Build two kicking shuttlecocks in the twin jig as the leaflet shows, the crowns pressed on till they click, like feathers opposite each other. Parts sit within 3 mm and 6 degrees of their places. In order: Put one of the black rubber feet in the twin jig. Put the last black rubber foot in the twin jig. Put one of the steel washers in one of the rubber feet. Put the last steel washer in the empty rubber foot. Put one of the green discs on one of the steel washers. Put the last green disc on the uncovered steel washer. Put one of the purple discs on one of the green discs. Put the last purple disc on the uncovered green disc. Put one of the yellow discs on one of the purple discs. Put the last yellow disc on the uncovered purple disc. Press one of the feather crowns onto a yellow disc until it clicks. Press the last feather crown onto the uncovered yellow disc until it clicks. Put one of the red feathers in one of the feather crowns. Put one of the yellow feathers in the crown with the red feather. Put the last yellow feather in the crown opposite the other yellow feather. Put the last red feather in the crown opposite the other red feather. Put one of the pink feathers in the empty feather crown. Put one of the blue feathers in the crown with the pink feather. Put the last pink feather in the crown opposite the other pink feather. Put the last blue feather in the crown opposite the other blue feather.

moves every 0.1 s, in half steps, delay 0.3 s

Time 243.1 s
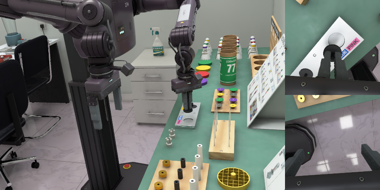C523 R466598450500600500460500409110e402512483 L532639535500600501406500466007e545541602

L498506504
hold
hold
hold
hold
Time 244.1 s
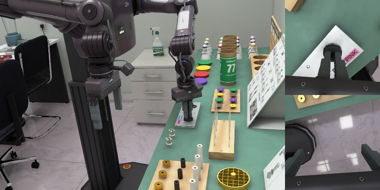C523 R466598451500600500460500409110e402512483 L531646533500600500406500466007e543545599

L500506503
hold
hold
hold
L500498503500500500514
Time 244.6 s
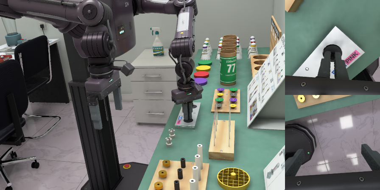C523 R466598450500600500460500409110e402512483 L531648533500600500406500466007e543547599

L500498503500500500510
hold
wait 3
L500486503
L502460503
L517450517
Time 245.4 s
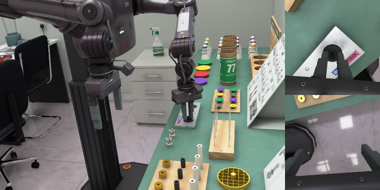C523 R466598451500600500460500409110e402512483 L531648533500600500406500466017e543547599

L538458539
L561476557500500500526
L574494563e532486556
L578502565e526488553
L573502564e524492554
